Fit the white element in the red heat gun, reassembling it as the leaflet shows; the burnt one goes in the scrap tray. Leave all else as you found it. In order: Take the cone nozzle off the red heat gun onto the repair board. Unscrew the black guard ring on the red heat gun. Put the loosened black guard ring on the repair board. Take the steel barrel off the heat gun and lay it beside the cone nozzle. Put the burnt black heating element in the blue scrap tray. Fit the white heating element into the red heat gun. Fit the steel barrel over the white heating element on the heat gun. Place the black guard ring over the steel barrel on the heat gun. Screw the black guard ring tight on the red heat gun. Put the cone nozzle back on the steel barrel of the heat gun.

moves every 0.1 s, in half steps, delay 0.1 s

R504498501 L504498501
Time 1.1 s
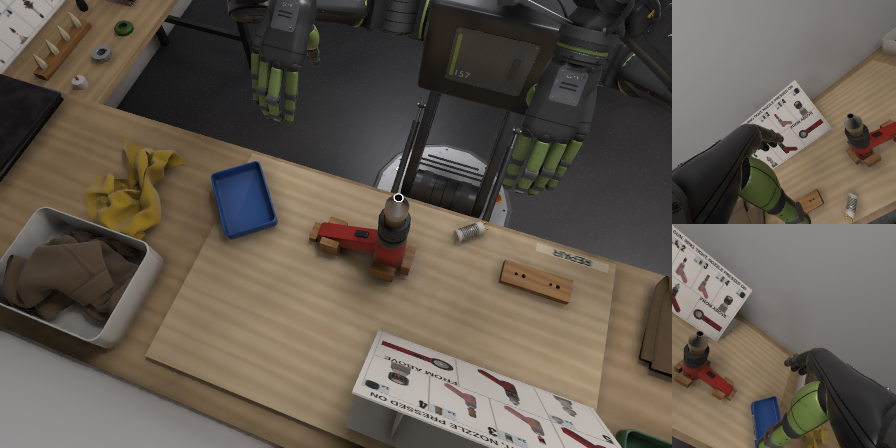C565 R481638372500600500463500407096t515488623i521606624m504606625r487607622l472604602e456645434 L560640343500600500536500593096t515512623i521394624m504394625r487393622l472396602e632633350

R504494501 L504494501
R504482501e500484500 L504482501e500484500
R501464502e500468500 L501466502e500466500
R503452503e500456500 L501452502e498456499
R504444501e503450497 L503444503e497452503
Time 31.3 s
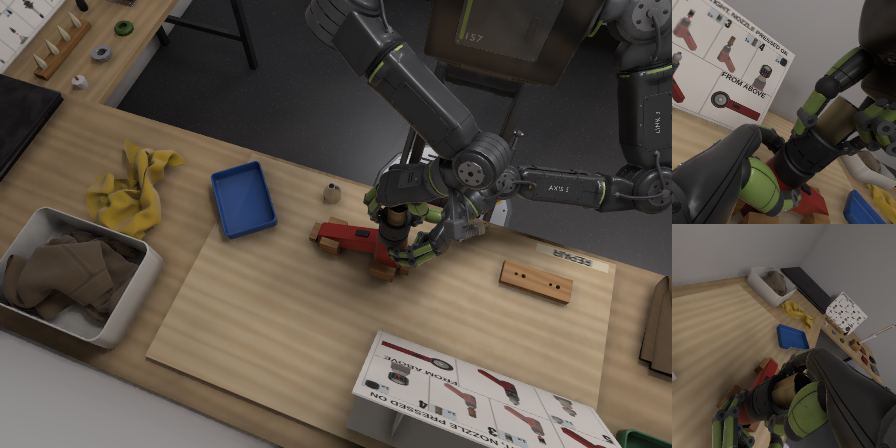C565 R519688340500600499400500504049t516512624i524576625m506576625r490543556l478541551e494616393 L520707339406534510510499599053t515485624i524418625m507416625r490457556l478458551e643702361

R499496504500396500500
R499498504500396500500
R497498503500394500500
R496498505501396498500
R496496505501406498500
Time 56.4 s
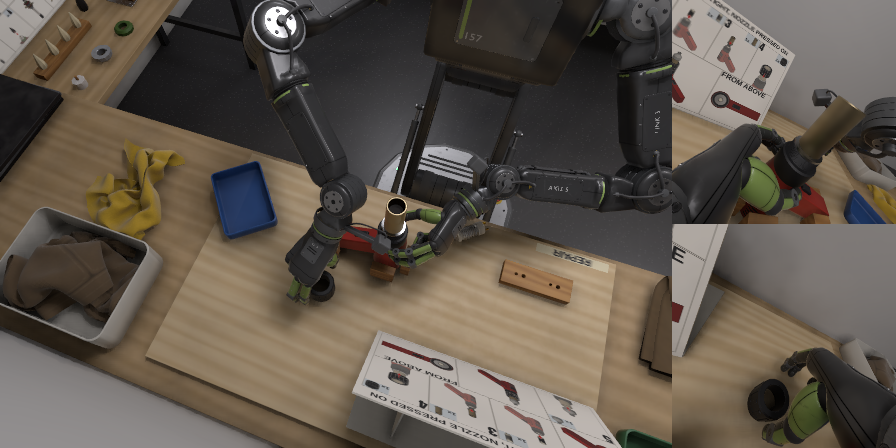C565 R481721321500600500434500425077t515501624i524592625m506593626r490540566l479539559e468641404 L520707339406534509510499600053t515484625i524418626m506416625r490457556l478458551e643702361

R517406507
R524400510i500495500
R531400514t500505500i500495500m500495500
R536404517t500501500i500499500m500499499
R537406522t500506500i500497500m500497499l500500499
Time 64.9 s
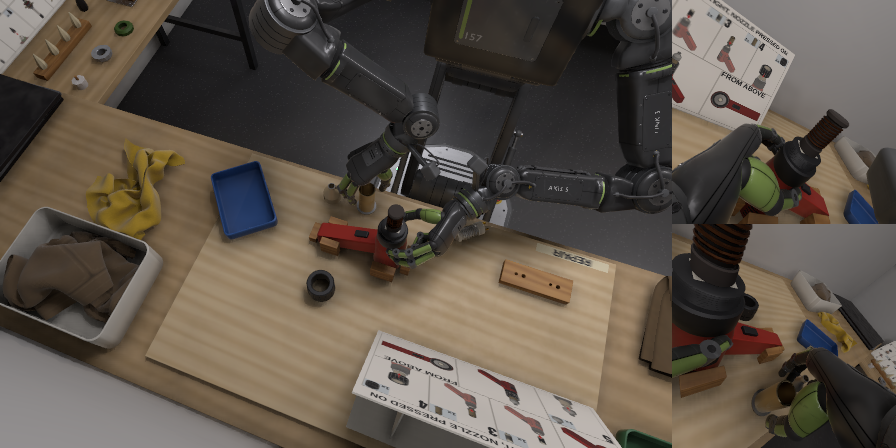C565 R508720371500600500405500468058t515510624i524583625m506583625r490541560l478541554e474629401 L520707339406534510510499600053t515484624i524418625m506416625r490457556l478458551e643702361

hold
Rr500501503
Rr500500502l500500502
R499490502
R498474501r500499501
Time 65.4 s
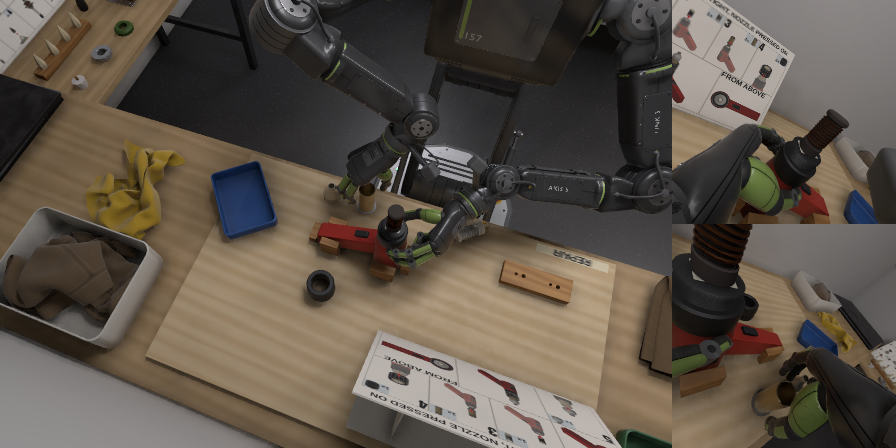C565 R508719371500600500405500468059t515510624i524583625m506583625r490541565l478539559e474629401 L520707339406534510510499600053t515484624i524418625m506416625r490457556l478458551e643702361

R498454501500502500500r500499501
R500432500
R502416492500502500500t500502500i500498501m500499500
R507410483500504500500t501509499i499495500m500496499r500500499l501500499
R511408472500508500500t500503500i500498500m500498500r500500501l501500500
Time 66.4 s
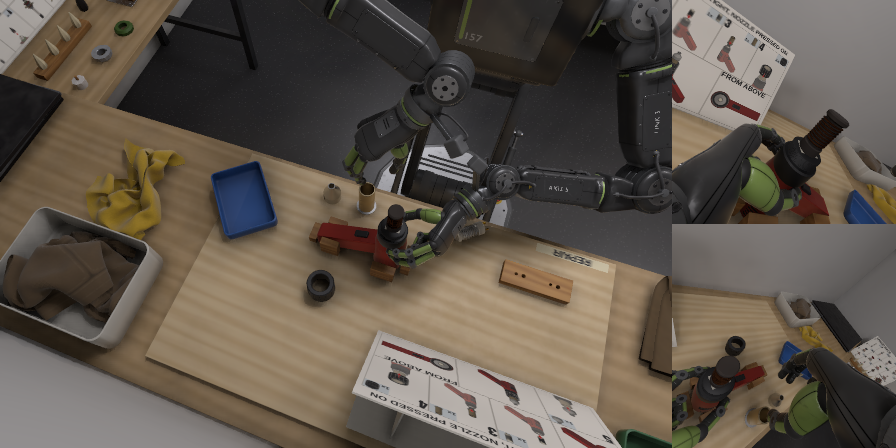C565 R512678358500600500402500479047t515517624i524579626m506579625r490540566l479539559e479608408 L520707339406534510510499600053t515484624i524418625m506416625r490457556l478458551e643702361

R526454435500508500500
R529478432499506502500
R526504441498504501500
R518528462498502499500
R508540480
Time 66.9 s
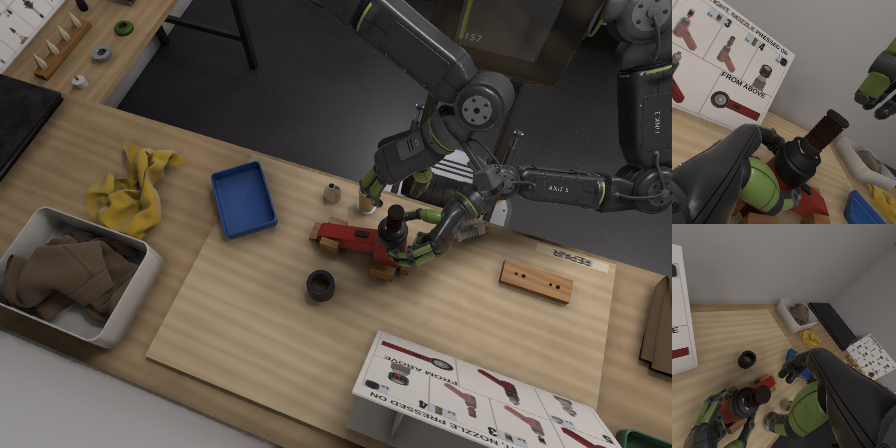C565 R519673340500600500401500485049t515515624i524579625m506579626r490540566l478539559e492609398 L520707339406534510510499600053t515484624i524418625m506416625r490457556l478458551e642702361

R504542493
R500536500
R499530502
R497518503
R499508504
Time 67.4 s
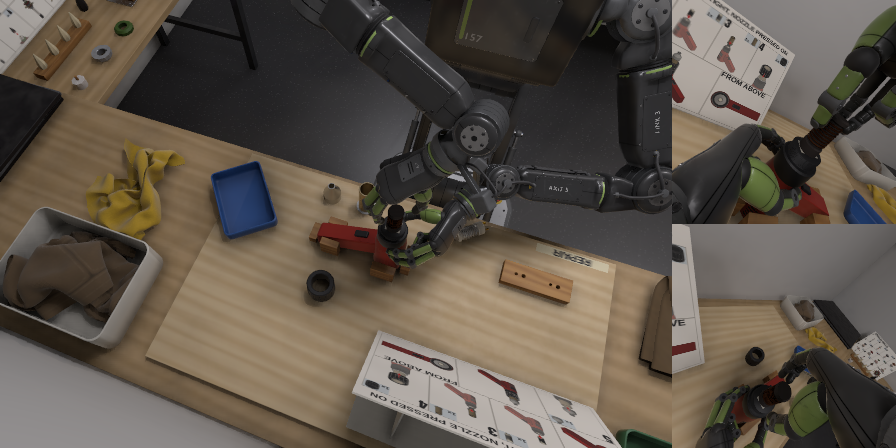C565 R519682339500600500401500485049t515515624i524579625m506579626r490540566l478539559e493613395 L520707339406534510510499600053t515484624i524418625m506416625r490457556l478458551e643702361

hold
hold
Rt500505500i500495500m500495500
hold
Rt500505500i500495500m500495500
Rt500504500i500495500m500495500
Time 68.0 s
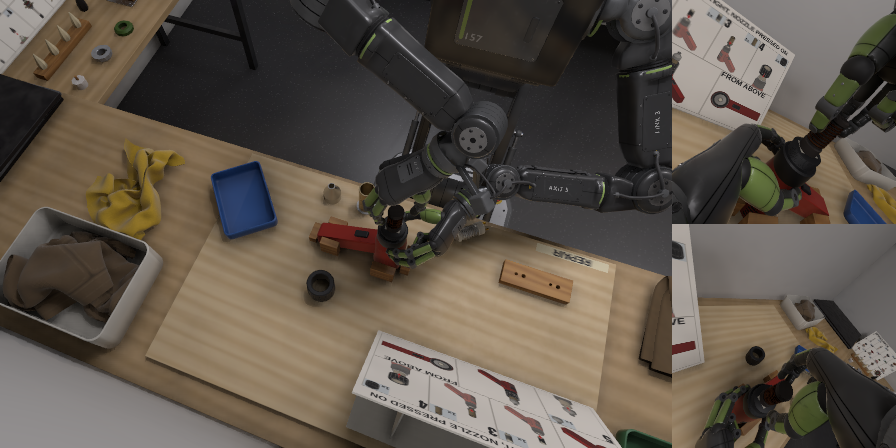C565 R519683339500600500401500485041t515519624i524575625m506575626r490540566l478539559e493613395 L520707339406534510510499600053t515484624i524418625m506416625r490457556l478458551e643702361

Rt500503500i500495500m500495500
Rt500503500i500495500m500494500
Rt500504500i500495500m500494500
Ri500495500m500494500
Rt500504500i500495500m500494500
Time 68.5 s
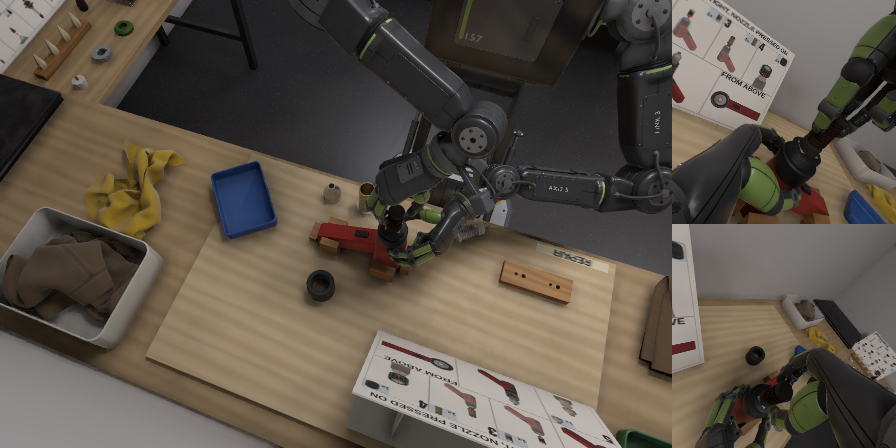C565 R519682339500600500401500485029t515524624i524568625m506567626r490540566l478539559e493613395 L520707339406534510510499600053t515484624i524418625m506416625r490457556l478458551e643702361

Rt500504500i500495500m500494500
Rt500501500i500499500m500499500
Rt500508498i499497499m500497498r500500499l501500499
Rt501516495i499493497m499493496r500500497l501500497
Rt501520494i499491497m499491496
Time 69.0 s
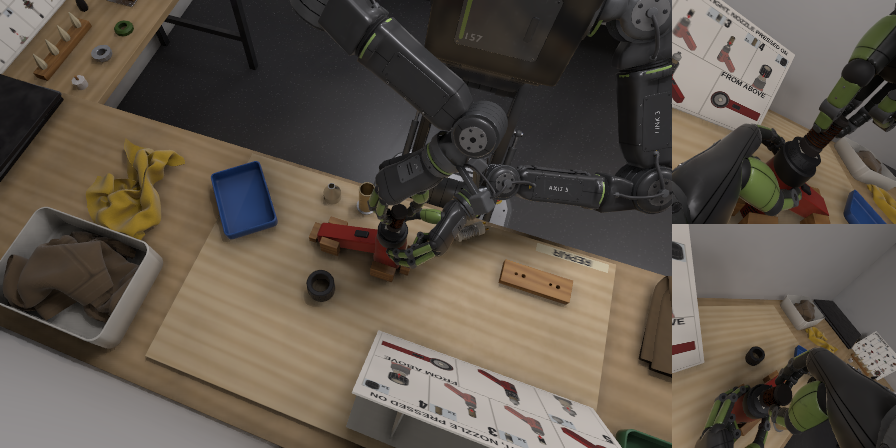C565 R519682339500600500401500485024t515526624i524565626m507563626r490540566l479539559e493613395 L520707339406534510510499600053t515484624i524418625m506416625r490457556l478458551e643702361

Ri499491497r500500497l501500497
Rt501519495i498490497m500490496r500500497l500500498
Rr500500497l500500498
Rr500500497l500500498
hold
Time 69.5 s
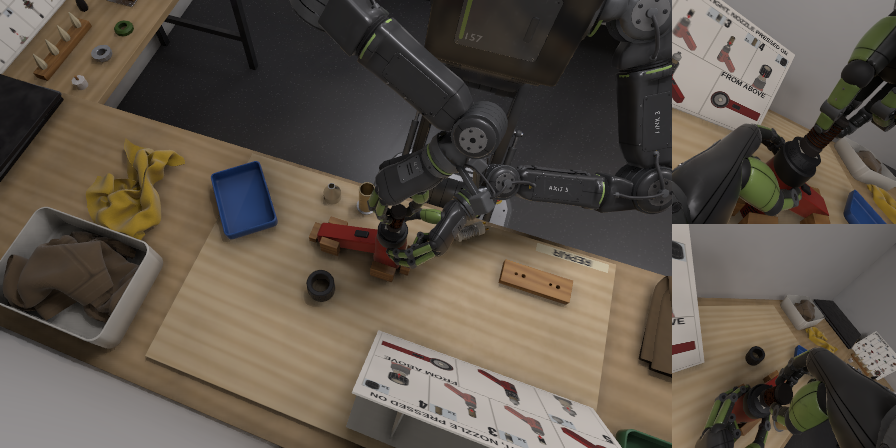C565 R519683339500600500401500485022t515527624i523564625m506563625r490540560l479539555e493613395 L520707339406534510510499600053t515484624i524418625m506416625r490457556l478458551e643702361

Rr500501497l500501498
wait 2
Rr499501498l500501498
R499496502
R499488502
R499478502r500502499l500501500
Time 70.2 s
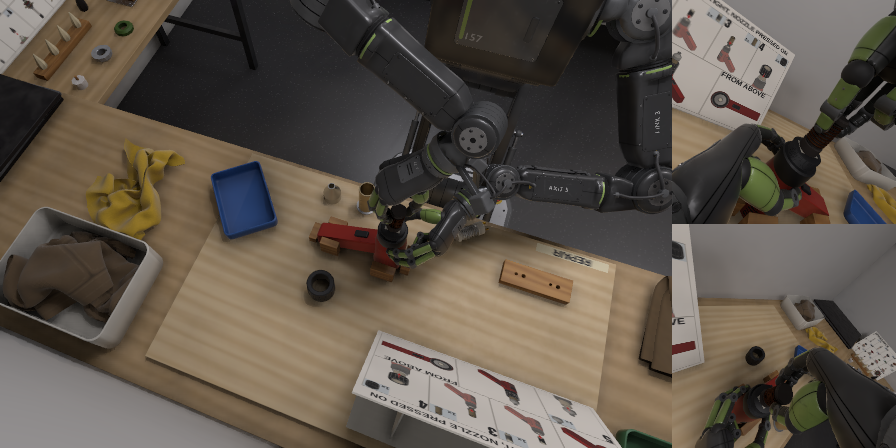C565 R519682339500600500401500485022t515527624i523564625m506563625r490542556l478541551e493613395 L520707339406534510510499600053t515484624i524418625m506416625r490457556l478458551e643702361

R499470504
R499464504
R497460503
R497464503
R499478504
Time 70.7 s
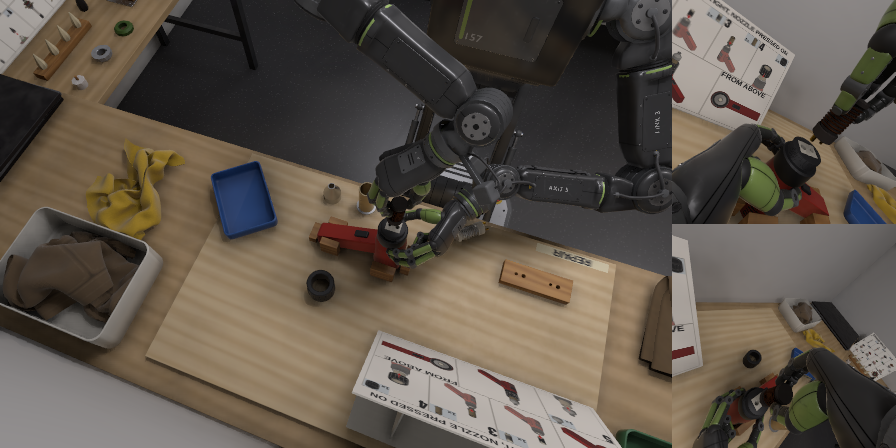C565 R519674339500600500401500485022t515527624i523564625m506563625r490543556l478542551e492609398 L520707339406534510510499600053t515484624i524418625m506416625r490457556l478458551e643702361

R501490502
hold
hold
R485498508e493492508 Lt500485497i500508499m500507499
R468498515e478492518 L504498501t500495500i500503500m500503500
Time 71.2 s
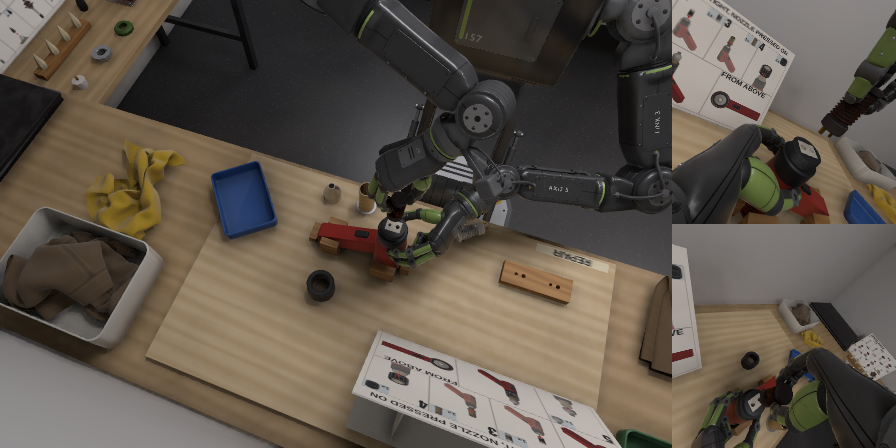C565 R519672340500600500401500485022t515527624i523564625m506563625r490543556l478542551e492608399 L520707339406534510510499600053t515484624i524418625m506416625r490457556l478458551e643702361

R445502529496502501500 L515492500t500501500i500499500m500499500
R427508540491506501500 L532486499500498500500t500503500i499497500m500497500
R416516548485510502500 L555476498t500505500i500495500m500494500
R412524548479514502500 L567464500499498502500t500519500i500484500m500484500r500501502l500501504e563470498
R410530548474518503500 L565448499500498500500i500487500m500488500r500502506l500501503
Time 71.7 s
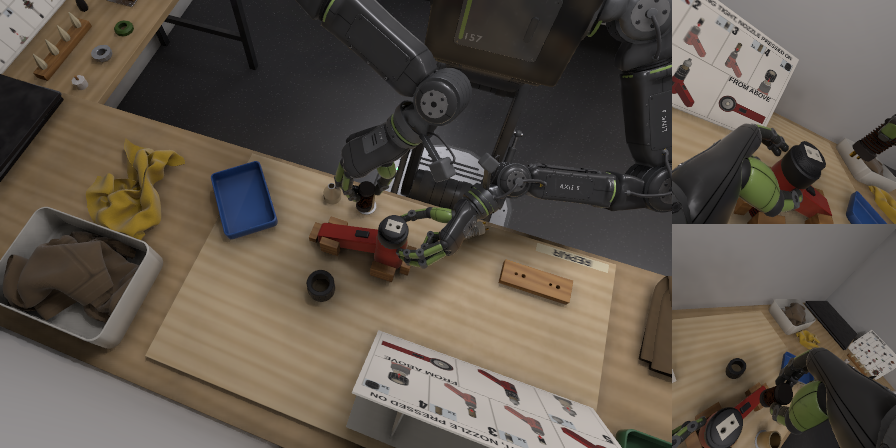C565 R501675348499600491400498491022t515527624i523564625m506563625r490543556l478542551e475609412 L529704338406534508509499600062t516489625i524413625m507411626r490457556l478458551e653698361

R412530548472518504500 L552438499499498498500t499497500i500509500m500508500r500502510l501502508
R412530548469518505500 L541448504502496488500t500491500i500512500m500511500
R411528550470520503500e442528574 L533466510503492476500i500511500m500511500r500500504l501501505
R413530553470520503500e445538577 L534488519505490464500t500492499i500504499m500505499
R415532551470518503500e444560581 L538506526506488454500i500505500m500505500
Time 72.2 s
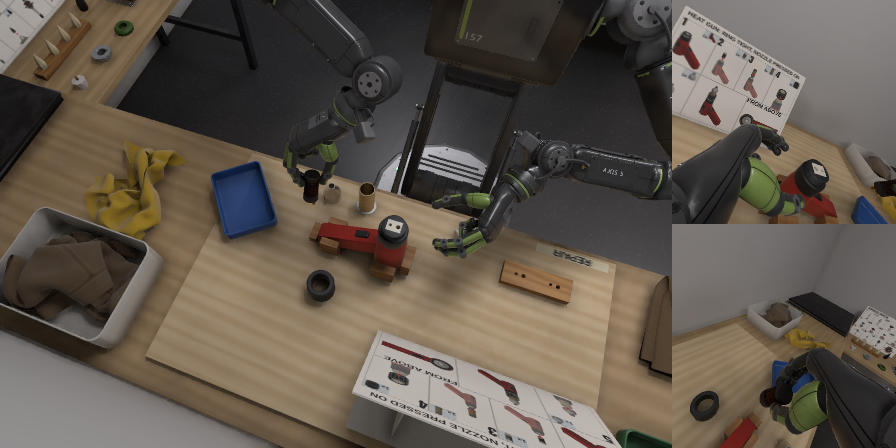C565 R476683360492593465401495509022t515527624i523564625m506563625r490543556l478542551e458617432 L541693339411545504503497600062t515492625i524416626m507414626r490460566l479461559e659686355

R417532552470518503500e446576588 L542514527506486447500t500498500m500505500
R419530553470520503500e455582591 L540514525507484444500t500501500i500501500m500501500
R420534551470520503500e468586593 L538516526509484444500t500495500i500503500m500503499r500500499l500500499
R417540546471518506500e478582592 L537518528509484444500t500498500i500501500m500502500r500501500l501500500
R423554539474516504500e489572576 L540518527507486444500t500494500i500504500m500504500r500500499l500500499e424460468
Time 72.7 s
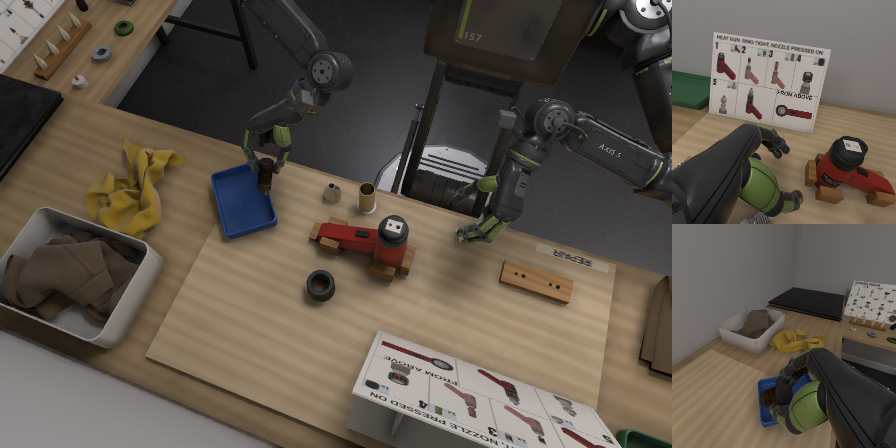C565 R453693373482580442404498527022t515527624i523564625m506563625r490543556l478542551e447639457 L553699346442581498486493599050t515486625i524421625m507420625r490460566l479461559e645679346

R438566531476514503500e497554551 L540516527507486444500t500501500i500499500m499500500r500500501l500500501e428432463
R458574521484510504500e500542521 L539520524509486444500m500499500e428392463
R476574509491506501500 L535526521508484448500m500499500e427380471
R491558503 L531540516505486456500e435420486
R500536500 L523552513504490468500e451472497
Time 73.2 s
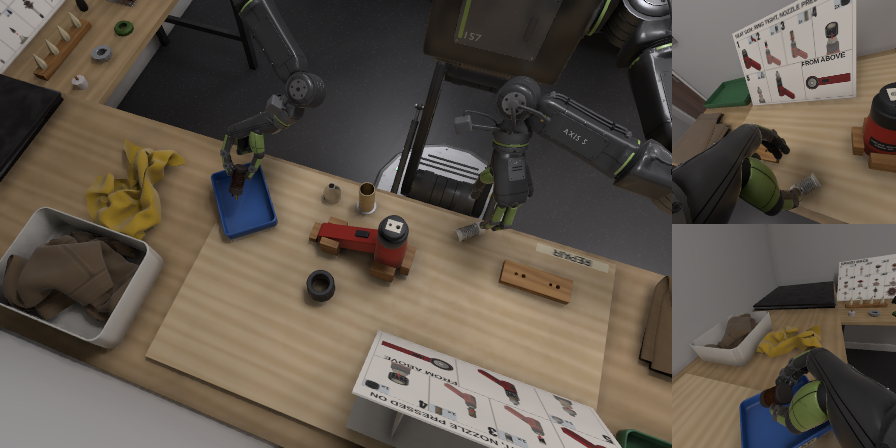C565 R439711378474570433407501537022t515527624i523564625m506563625r490543556l478542551e447649462 L565706352488599499470498595050t515486625i524421625m506421625r490460567l479461560e627656339

R504516501 L514550509503496482500e468488501
L509538505e480488502
L506520502501500498500e492490500
Le496498501
hold
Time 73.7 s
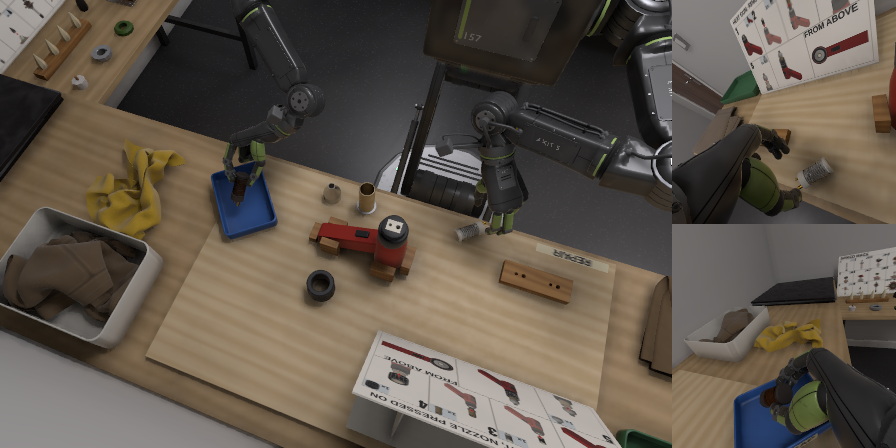C565 R440715378474570433407501537022t515527624i523564625m506563625r490543556l478542551e447649461 L568716353500600500467500595050t515486625i524421625m506421625r490460567l479461560e623654339

hold
hold
hold
R504496499t503519494i499490497
L504500501
R504496499
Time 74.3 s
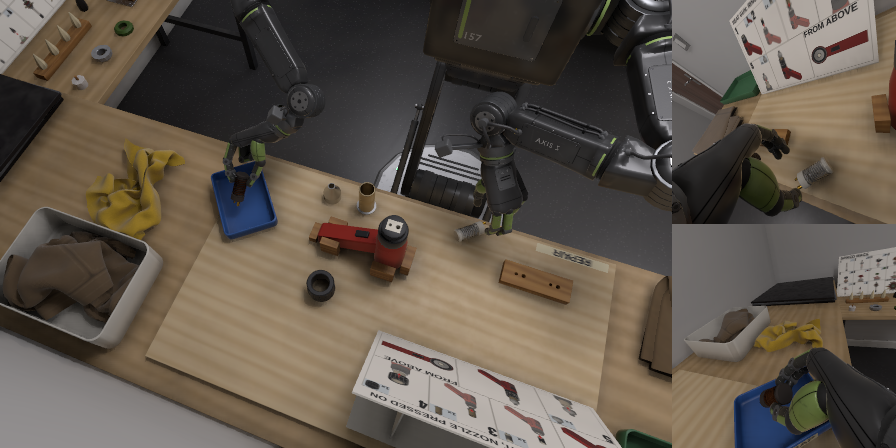C565 R440715378474570433407501537022t515527624i524564625m506563625r490543556l478542551e447649461 L568716353500600500467500595050t515486625i524421625m506421625r490460567l479461560e623654339

hold
hold
hold
R504512501 L501514502e492492500
R504528499e499492468 L499530502e483490501
R502534499e501476454 L496544501e477490501
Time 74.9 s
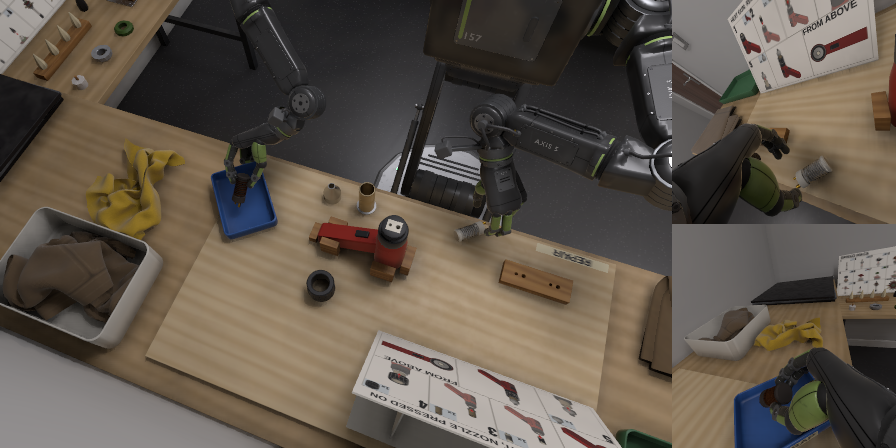C565 R440717378474570433407501537021t516527624i524564625m506563625r490543556l478542551e446650460 L568719354500600500468500595050t515486625i524421625m506421625r490460567l479461560e623654339

R500526500498500501500e501472454 L494550498e475494501
R501522502e502482465 L496546499e483510501
R501514502t501514496i499492498m500493497e502490473 L501536502e491520501
R504506501t500505499i500497499m500497499 L503526503e493514502
R504500501t500499500i500501500m500501500 L502516501e498512501
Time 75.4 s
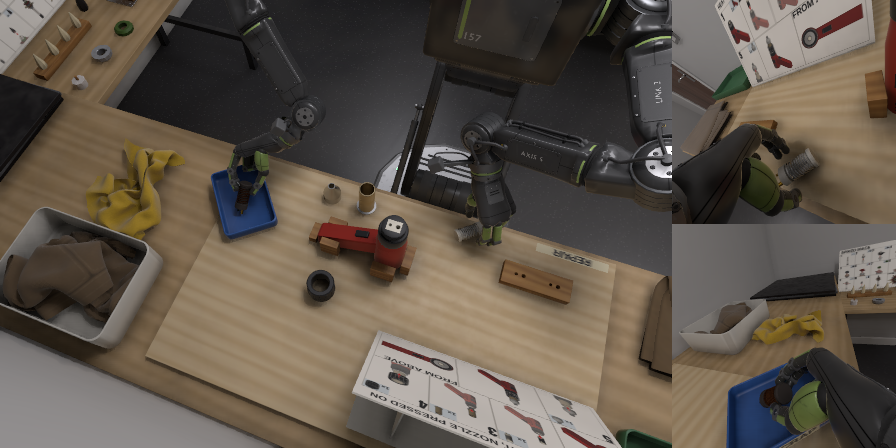C565 R440724378474569433407501537022t516527624i524564625m507563625r490543556l478542551e447645449 L567731353500600500467500595050t515486624i524421625m506421625r490460567l479461560e618655339

Rt500497500i500503500m500503500 L502508501e498508501
Rt500496500i500505500m500505500 L504502501500502500500
Rt500487500i500514500m500517500r500498504l501498502
Rt500489500m500514500r500499503l500499503 Lt500495500i500505500m500505500
Rt500493500i499508500m500509500r500498507l501498505
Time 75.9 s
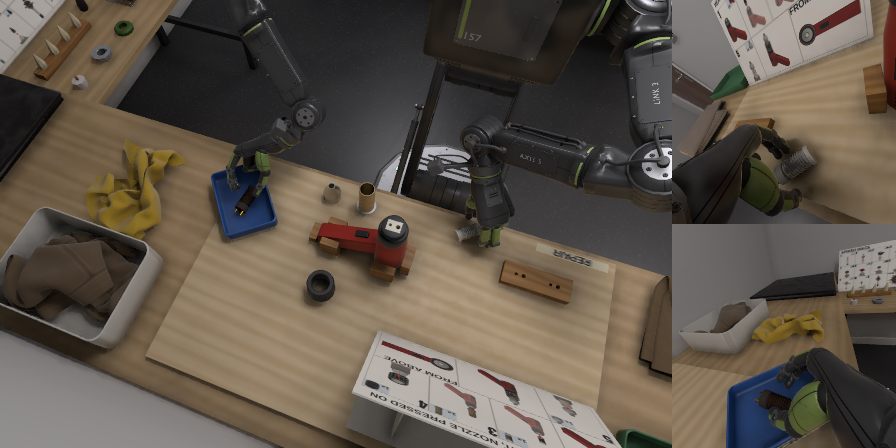C565 R440724378474569433407501537042t515518624i524574625m507575626r490542558l478541552e447645449 L567732353500600500468500595050t515486625i524421625m506421625r490460567l479461560e618656340

Rt500499500r500500504l500499503 Lt500495500i500505500m500505500
Rr500500504l500500502 Lt500495500i500505500m500505500
Rr500500502l500500502 Lt500496500i500505500m500505500
Rr500500502 Lt500496500i500505500m500505500
Lt500496500i500505500m500505500
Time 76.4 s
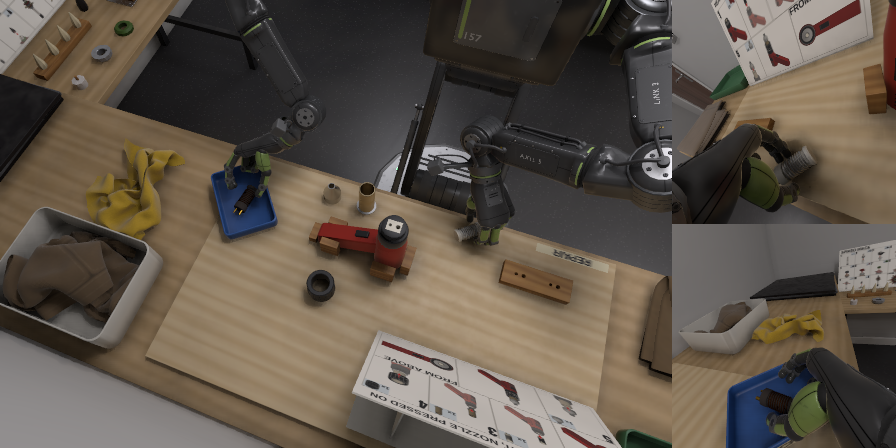C565 R440724378474569433407501537050t515514624i523579625m507579625r490541564l478540557e447645449 L567732353500600500468500595034t515478625i524429625m506430625r490460567l479461560e618656340

Rr500500502l500500502 Lt500495500i500505500m500505500
Rr500499501 Lt500495500i500505500m500505500
Rr500499501l501500501 Lt500498500i500501500m500505500
Lt500495499i500502499m500502499r500500499l500500499
Lt501487496i499506498m500505497r500500497l500500497
Lt501479494i499510497m499508496l501500497
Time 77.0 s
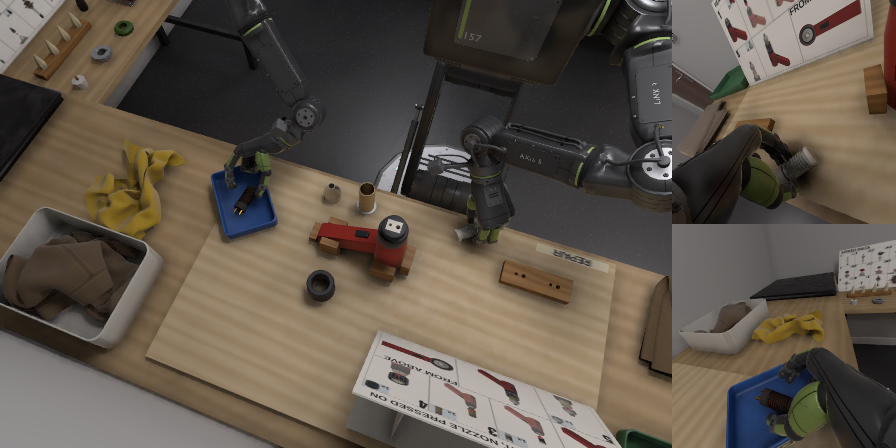C565 R440724378474569433407501537050t515514624i523579625m507579625r490540566l479540559e447645449 L567732353500600500468500595026t515475625i524434625m507435626r490460566l478461559e618656340

Rl500499501 Lm499509496r500500497
Li498511497m499510496r500500497l501499497
Lt502481494
Lr500500497
Lt502480494m500509497r500500497l500500498
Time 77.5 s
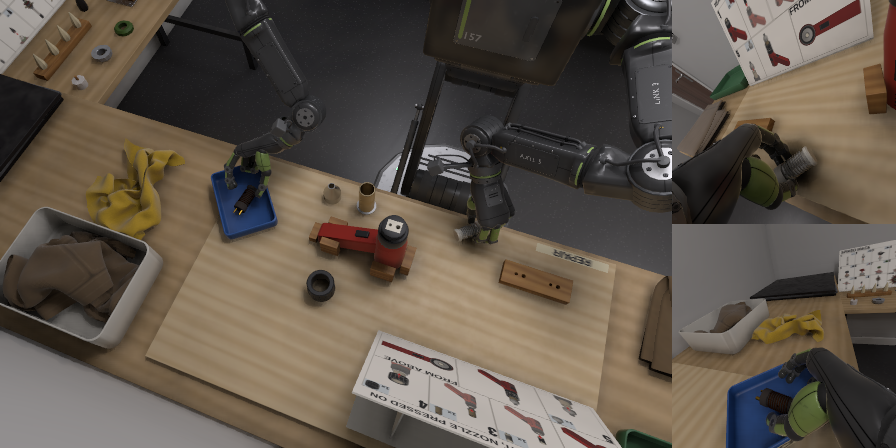C565 R440724378474569433407501537050t515514624i523579625m507579625r490540566l479539560e447645449 L567732353500600500468500595023t515473624i523435625m506435625r490460562l479460555e618656340

hold
Lr500499497l500500498
hold
hold
R505480506 L502480501r500499498l500499499
R507458511e498504541 L502460499
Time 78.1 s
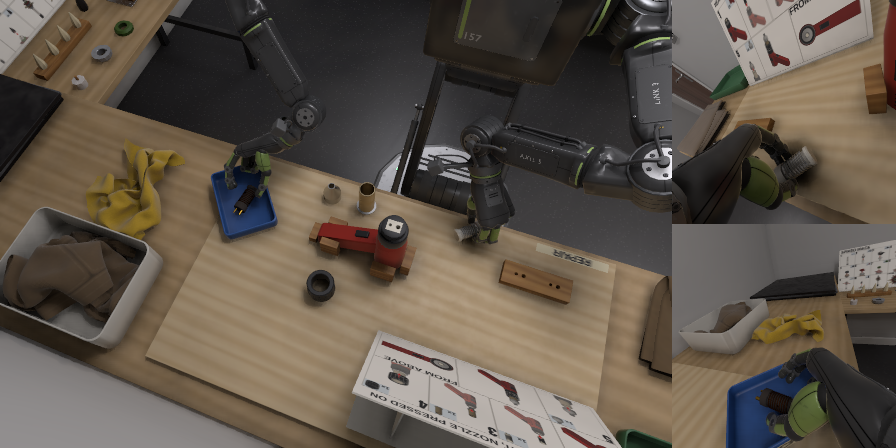C565 R440724378474569433407501537050t515514624i523579625m507579625r490540566l479539560e447645449 L567732353500600500468500595023t515473624i523435625m506435625r490459558l479460552e618656340

R507440517e497510564 L501438496499500504500
R511428520e499514573 L497422495500502508500i499510497r499498499l500499499
R520418510502494501500e503510559 L491418483498508520500
R532420497506488500500e503504539 L486426471498512533500
R551422476511482499500e498492506 L483440459497516545500
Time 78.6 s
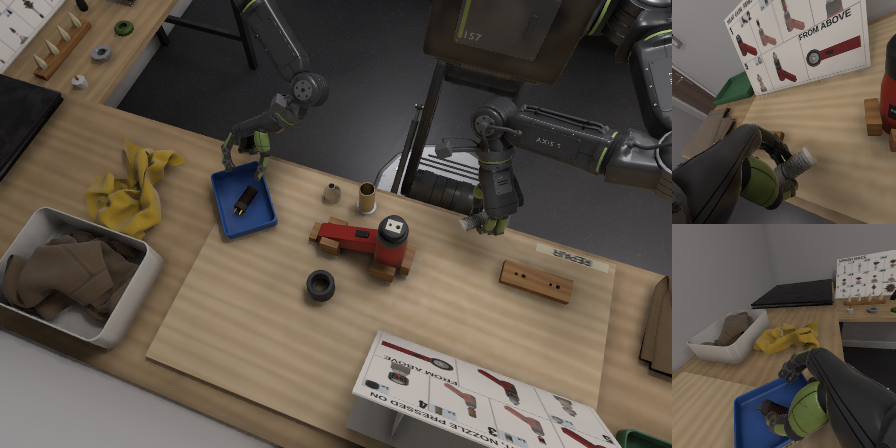C565 R443706381476570433406500534050t515514624i523579625m507579625r490540566l479539560e447647466 L564714350489599500472497596023t515473624i523434625m506435625r490457556l478458551e629644339

R566428462513474498500e502478473 L479454452496518553500
R571430453516470496500 L473464452498520556500
R570428455516470496500 L470470455498520556500
R572430455516470496500 L468468455495520557500e586530526
R573434453516470496500 L470468453495520557500
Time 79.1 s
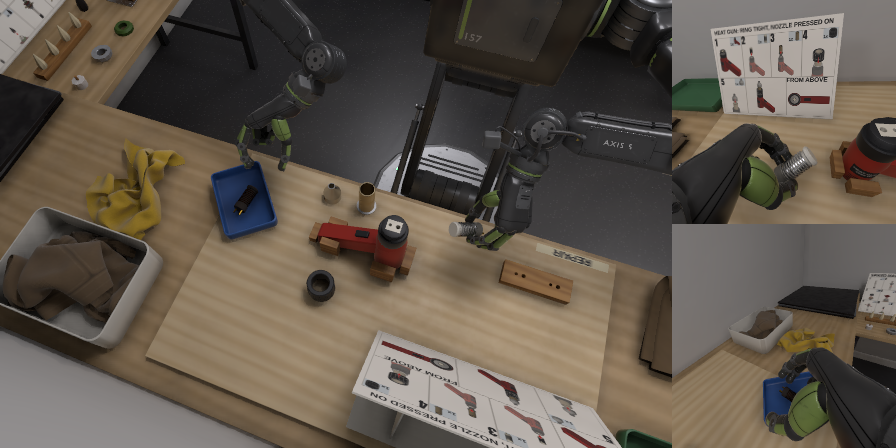C565 R461688370494579440401500510050t515514624i523579625m507579625r490540566l479539560e447638457 L555702338444583503492491599023t515473624i523434625m506435625r489457556l478458551e655648343

R579442447516470496500 L470468453496520555500
R587450443516468496500 L469468451496520555500
R587460443516468496500 L470470453496518553500
R586466445516470496500 L475476459498516547500
R590470444516470496500e536456423 L482484469497514537500
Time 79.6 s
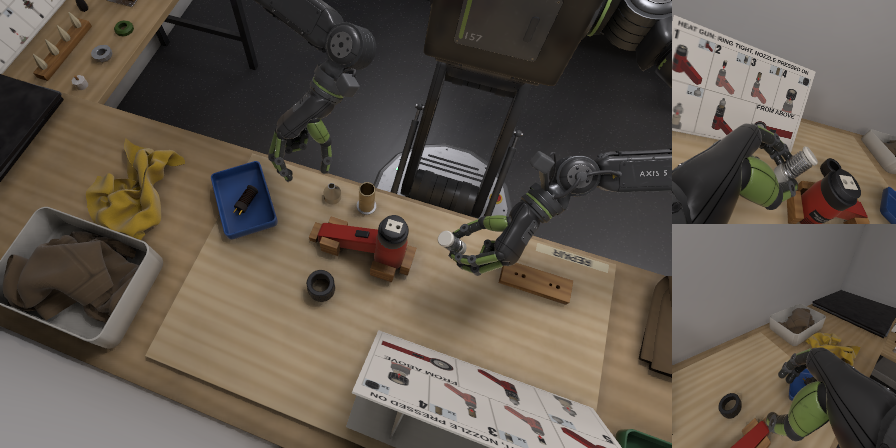C565 R484675356512588454402504482050t515514624i523579625m507579625r490540566l479539560e453626437 L545692325413547514514496599023t515473624i523435625m506435625r489457556l478458551e666660349

R593470443516470496500e542458423 L489490480499508525500
R591472442514470496500e546468424 L494494492500504513500e500532506
R587476443514470496500e549478429 Le499518504
R588476439516470496500
R588474437516472496500
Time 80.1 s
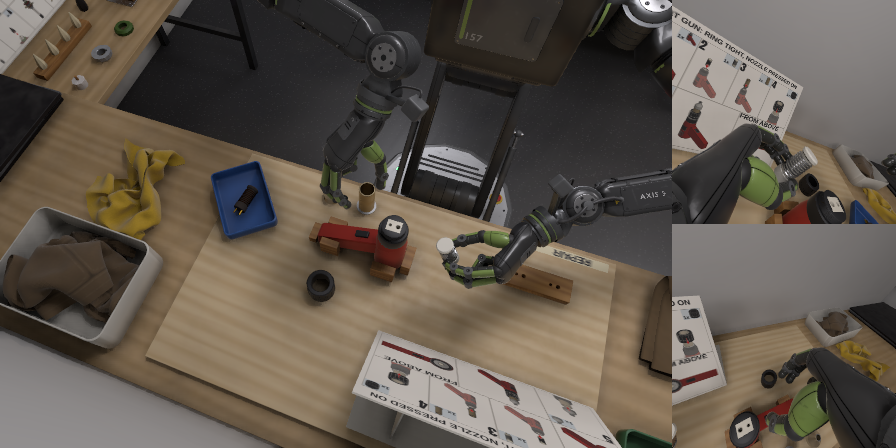C565 R509668340525593473411512456050t515514624i523579625m507579625r490540566l479539560e466617416 L543690322408534519520499598023t515473624i523435625m506435625r489457556l478458551e666666350

R590472440514472496500
R588476443512472495500
R575500454509478497500
R558526468507486498500
R539538483502492499500
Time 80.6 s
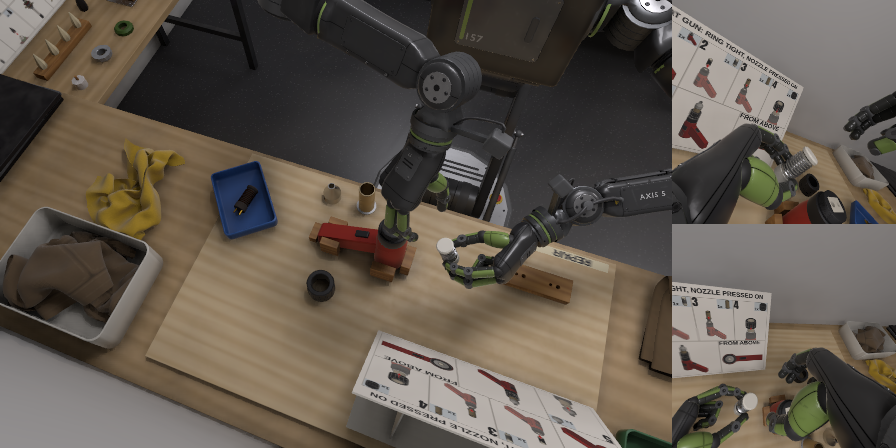C565 R531665325532594492424521439050t515514624i523579625m507579625r490540566l479539560e482617399 L543690322408534519520499598023t515473624i523435625m506435625r490457556l478458551e666666350

R520536496
R506522502
hold
hold
hold
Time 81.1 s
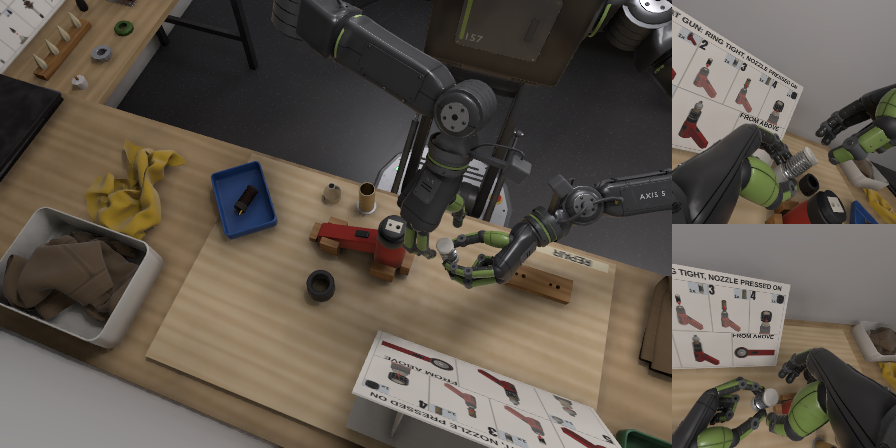C565 R536672324533594493425522437050t515514624i523579625m507579625r490540566l479539560e483620397 L543690322408534519520499598023t515473624i523435625m506435625r490457556l478458551e666666350

hold
hold
R496498505
R494498505 L497498503
hold
R497498503
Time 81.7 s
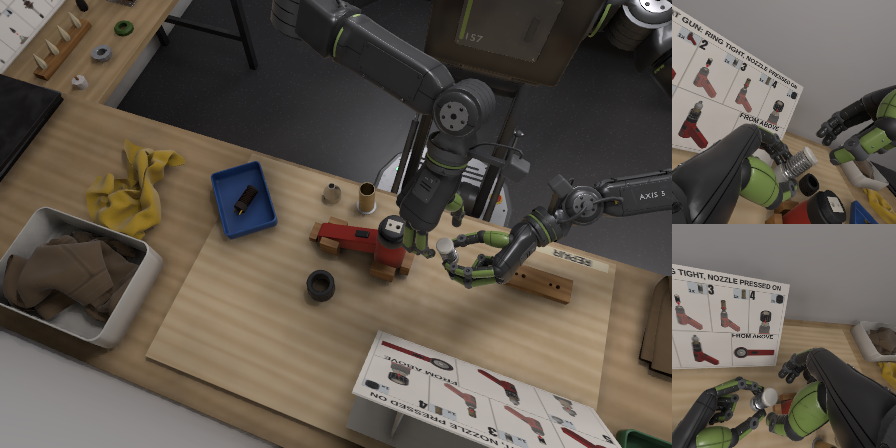C565 R535672324533594493425521437050t515514624i523579625m507579625r490540566l479539560e483620398 L543690322408534519520499598023t515473624i523435625m506435625r489457556l478458551e666666350

hold
hold
R504510499502500499500
R511524497505498497500
R513534498503498497500
R513536500
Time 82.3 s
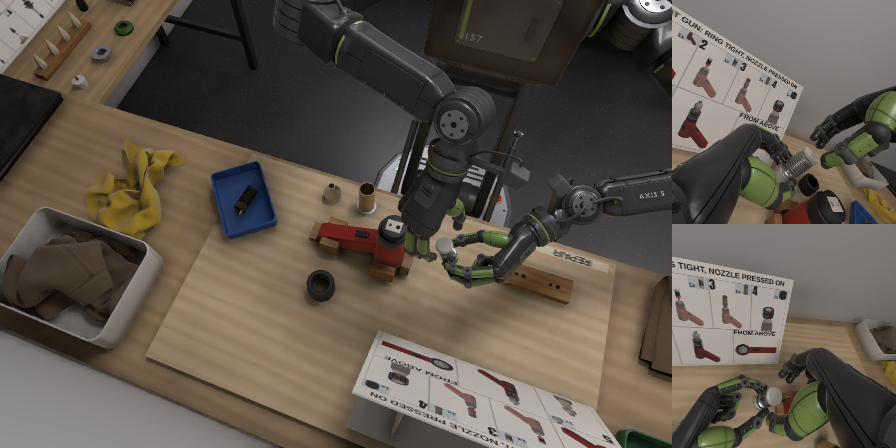C565 R537677323535594495426524437050t515514624i523579625m507579625r490540566l479539560e484622396 L543690322408534519520499598023t515473624i523435625m506435625r489457556l478458551e666666350

R510528501
R508520502
R503510503e505498497
Re502498499
Lt503481494m499510496
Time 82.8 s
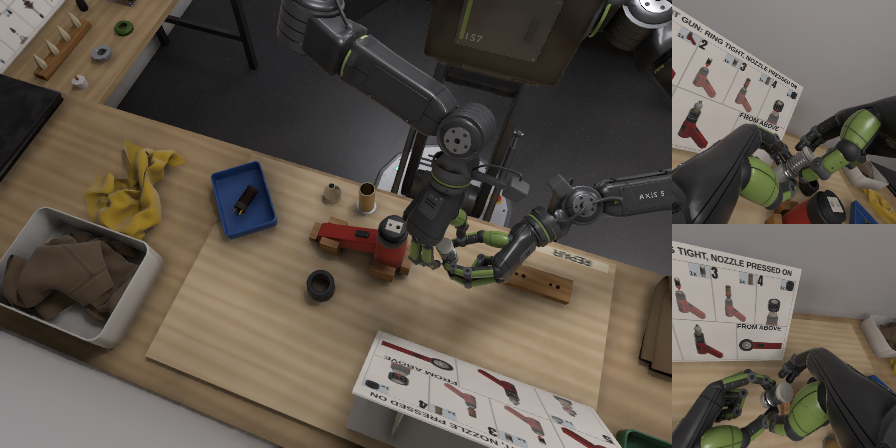C565 R539682323535594495426524437050t515514624i523579625m507579625r490540566l479539560e485624394 L543690322408534519520499598023t515473624i523435625m506435625r489457556l478458551e666666350

Rt500505500i500495500m500495500
hold
Rt500505500i500495500m500495500
Rt500504500i500495500m500495500
Rt500504500i500495500m500495500
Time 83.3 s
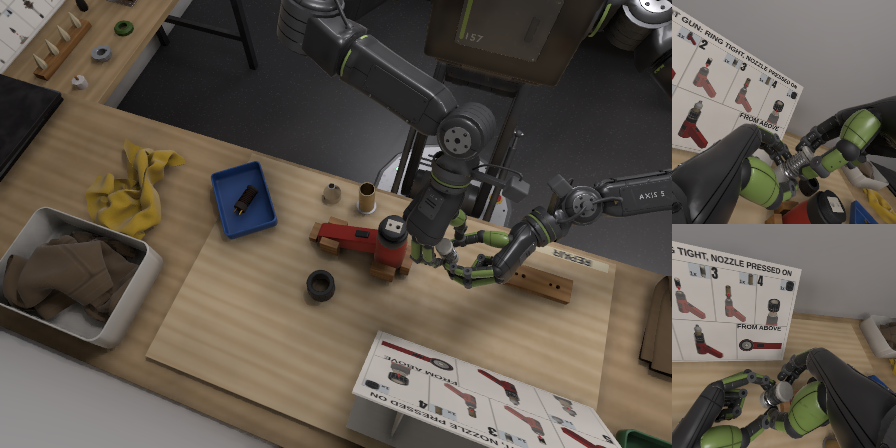C565 R539682323535594495426524437039t515520624i523573625m507573625r490540566l479539560e485624394 L543690322408534519520499598023t516473624i523434625m506435625r489457556l478458551e666666350

Ri500495500m500495500
Rt500504500i500495500m500495500
Rt500504500i500495500m500495500
Rt500504500i500495500m500494500
Rt500504500i500501500m500500499
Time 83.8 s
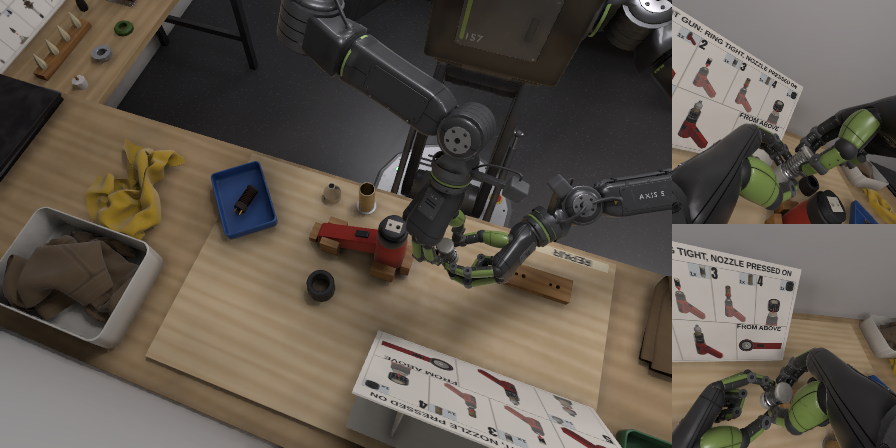C565 R539682323535594495426524437026t516525624i524566626m507566626r490540566l479539560e485624394 L543690322408534519520499598023t515473624i523435625m506435625r489457556l478458551e666666350

Rt499504500m500501500
Rt500502499i500497499m500497499
Rt500508498i499492499m499491498r500500498l500501498
Rt501515496i499488498m499487496r500500497l501500497
Rt502518495i499489497l501500497
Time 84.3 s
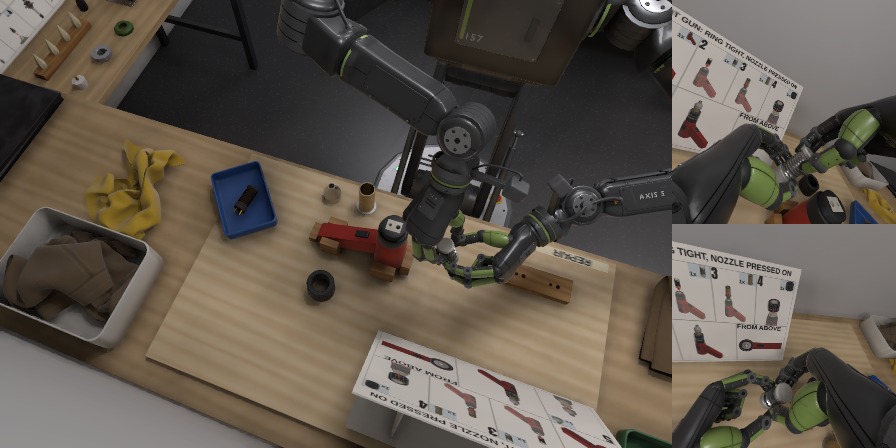C565 R539682323535594495426524437023t515527624i524565626m506565625r490540565l479539559e485624394 L543690322408534519520499598023t515473624i523435625m506435625r490457556l478458551e666666350

Rt502519494m500489496r500500497l501501497
Rt502519494i498490497r500500497l501500497
Rt501513496i499493498m500492497l500500498
Rt501513497r500500497l500500498
Rl500500498
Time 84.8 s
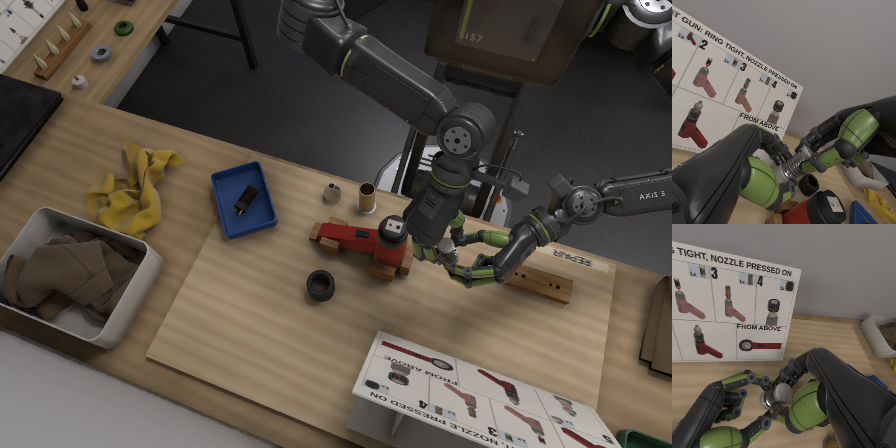C565 R539682323535594495426524437022t515528624i524564626m506564626r490540560l479539554e485624394 L543690322408534519520499598023t515473624i523435625m506435625r489457556l478458551e666666350

Rt501515496i498492498m500491497r500501497l500501498
Rt501517495i498491497m500490496l500501498
Rt502519494i498490497m499489496
R501496504r499501499l500501499 Lt501485496i499507498m500507497
R498486506502504501500l500501499 Lt500495499i500502499m500502499
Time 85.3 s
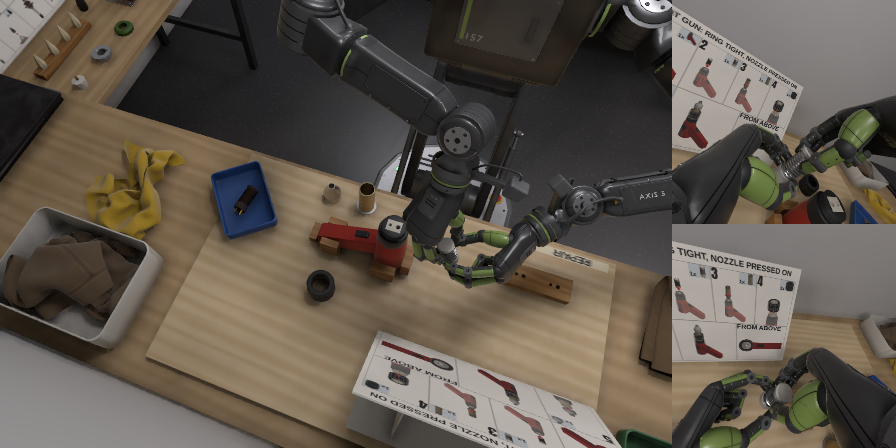C565 R539682323535594495426524437021t515528624i524564625m506564626r490541557l479541552e485624394 L543690322408534519520499598023t515473624i523435625m506435625r489457556l478458551e666666350

R495476509502510501500r500501499 L499498502t500501500i500499500m500499500
R490474514504524501500 L515498500t500503500i500496500m500497500
R483480516507536504500 L530496499t499504500i500494500m500495500
R480486519510550507500t501516495i499491497m500491496r499501499 L542492500t499516499i500483500m500483500r500502504l501502504
R478488523512558508500t500514496i499492498m500492497 L540492506500498500500t499515500i500484501m500483501l500501503
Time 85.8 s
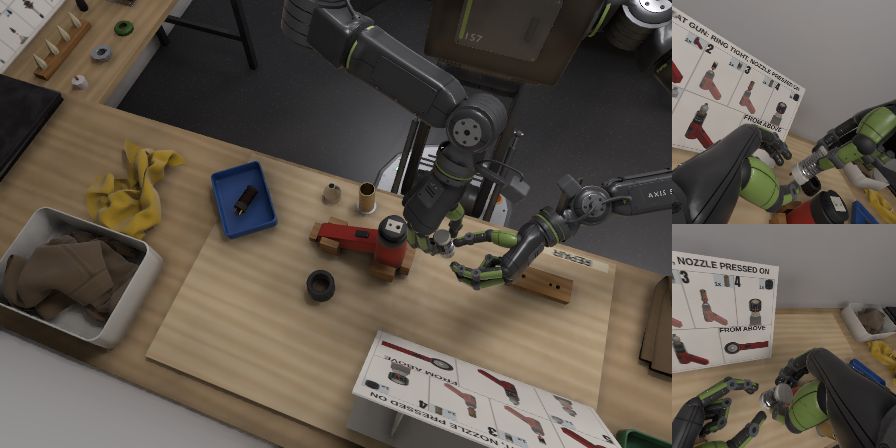C565 R536677326530595491411524460021t516528624i524564625m506564626r490542556l478541551e489620394 L548689321408534519520499598038t515481624i524427625m506428625r490457556l478459551e671664353

R476486524512562508500t501516495i498491497m500491496 L518504516500496500500t500510500r500502507l501502506
R474484523514564509500t501519494i498490497m500490496 L490518533500494500500i500497500m500496500r500500504l500501503
R472486523514564509500t501520494 L463534552500492500500t500511500i500488500m500487500r500500504l500500503
R472486523514564509500e538494486 L444542567500488500500t500514500i500486500m500485500l500500502
R474488523512562508500e542480492 L438544567500488500500r500500502
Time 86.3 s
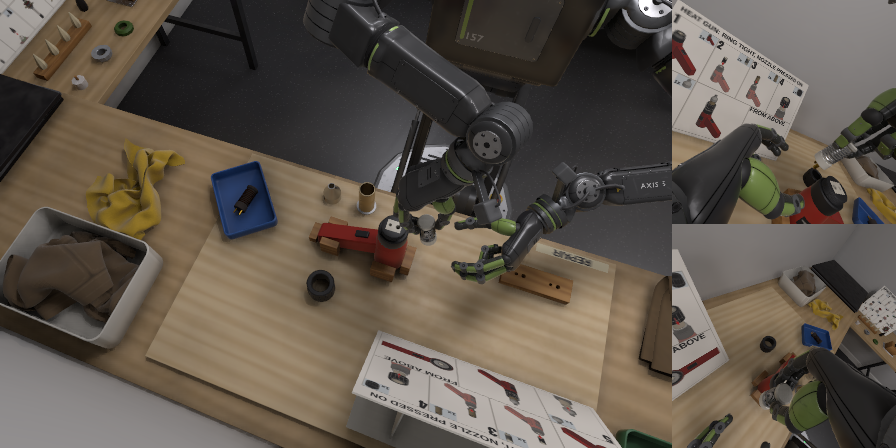C565 R529674331516598490404518520021t515528624i524564625m506563625r489543556l478541551e498617390 L544696331407534512513499599078t515499625i524407626m506406626r490459564l478460557e667675354

R476488524512564510500e546478493 L436544560498490501500r500500502
R477488522514564510500e545490491 L432538538498494501500l501500501
R475486520514562509500 L428532518500496500500i500499500r500501501
R475488520512558508500e530502490 L434524505l501500501
R477492522510554507500e537488497 L445516502
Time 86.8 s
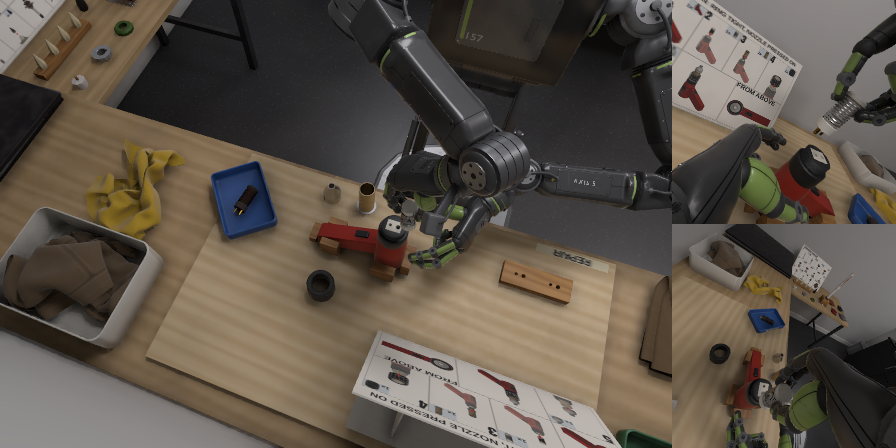C565 R523672336505600495427507568021t515528624i524564625m506563625r489543556l478541551e506615389 L528705339406533507507499600089t515505624i524402626m506401626r490459566l479461559e652689354

R484504518508544507500e530496497 L461512505
R490518514505530504500e513510491 L475508505t500494500i500504500m500504500
R493528508504514501500t501517496i499491498m500491497r500501500e497522491 L487504502
R494528505502506501500t501514496i499493498m500493497e488526490 Lt500495500i500504500m500504500
R497516503 Lt500495500i500503500m500504500
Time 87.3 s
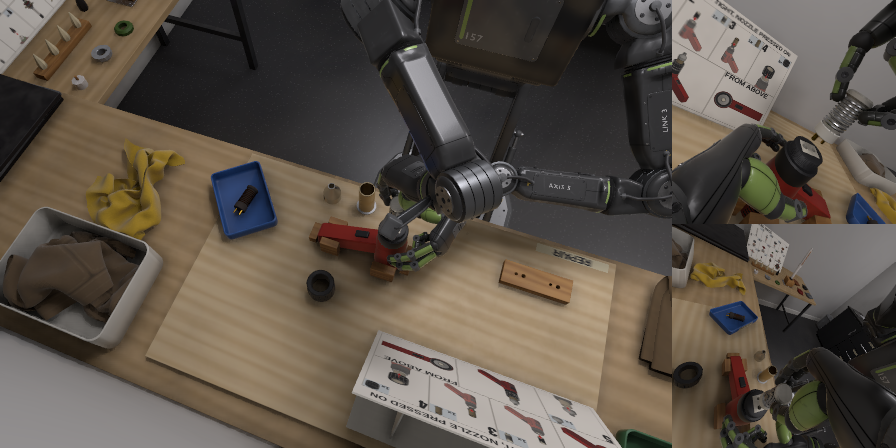C565 R519676339500600500450500587021t515527624i524564626m506564626r490543556l478541551e511615387 L520708339406534507507499600080t515500624i524405626m506405626r490460566l479461559e642693353

Rt501514496 Lt500495500i500504500m500504500
Lt500495500m500505500
Lt500495500i500503500m500505500
R499498502 Lt500495500i500503500m500505500
Lt500496500i500504500m500505500
